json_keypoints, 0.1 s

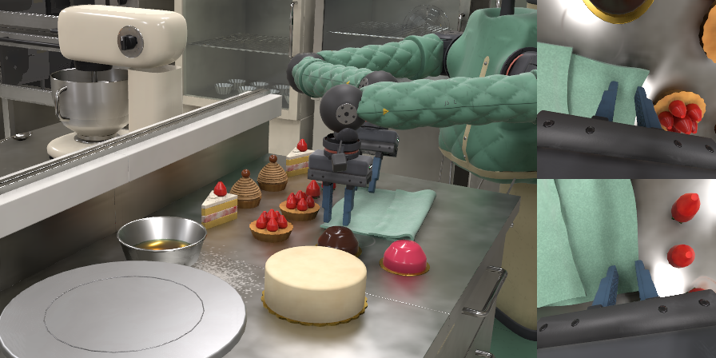R 685 466 898, 28 36 -89, 78 -62 -1, 26. L 808 617 895, 1 0 -100, 78 -63 0, 26. Camera 1343 1829 1402, -30 -90 -31, -95 30 3
{"right": {"points": [651.6, 423.2, 1004.4, 667.0, 480.8, 897.7, 703.1, 451.9, 897.4]}, "left": {"points": [807.0, 616.4, 1015.1, 825.7, 602.0, 895.2, 789.6, 631.1, 895.0]}}

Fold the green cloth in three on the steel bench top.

{"right": {"points": [651.4, 424.9, 1001.1, 669.3, 479.7, 893.9, 700.8, 454.6, 893.9]}, "left": {"points": [807.5, 616.3, 1012.1, 823.7, 603.7, 892.2, 792.3, 628.9, 892.0]}}
